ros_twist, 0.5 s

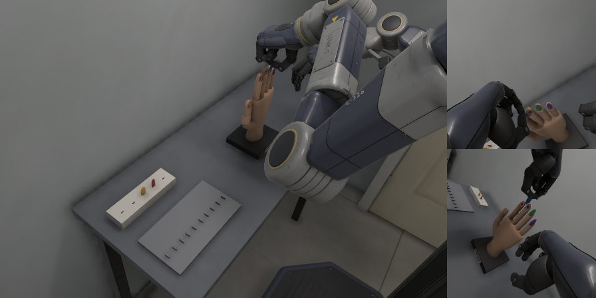R 387 -187 167, 24 14 -96, 78 56 28, 30, tips 15 24 124, 24 69 125, 6 69 125, -10 40 66, -21 39 59. L 447 -65 255, 14 -9 -99, -99 -1 -14, 0, tips 18 -38 106, 20 -51 108, 7 -45 63, -10 -43 57, -22 -42 51. Base. Camera 153 576 650, 38 -61 -69, -80 -59 9

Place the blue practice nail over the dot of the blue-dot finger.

right_twist: {linear: {x: 0.000, y: 0.000, z: 0.000}, angular: {x: 0.00, y: 0.00, z: 0.00}}
right_gripper: {position: 0.030}
right_thumb: {thumb_x: 0.000, thumb_y: 0.000, thumb_z: 0.000}
right_index: {index_x: 0.000, index_y: 0.000, index_z: 0.000}
right_middle: {middle_x: 0.000, middle_y: 0.000, middle_z: 0.000}
right_ring: {ring_x: 0.000, ring_y: 0.000, ring_z: 0.000}
right_little: {little_x: 0.000, little_y: 0.000, little_z: 0.000}
left_twist: {linear: {x: 0.016, y: -0.008, z: -0.010}, angular: {x: 0.00, y: 0.00, z: 0.00}}
left_gripper: {position: 0.000}
left_thumb: {thumb_x: 0.001, thumb_y: 0.005, thumb_z: 0.002}
left_index: {index_x: -0.001, index_y: -0.004, index_z: 0.000}
left_middle: {middle_x: 0.000, middle_y: 0.001, middle_z: 0.005}
left_ring: {ring_x: -0.001, ring_y: 0.001, ring_z: 0.004}
left_little: {little_x: 0.001, little_y: 0.002, little_z: 0.002}
cmd_vel: {linear: {x: 0.000, y: 0.000}, angular: {z: 0.000}}
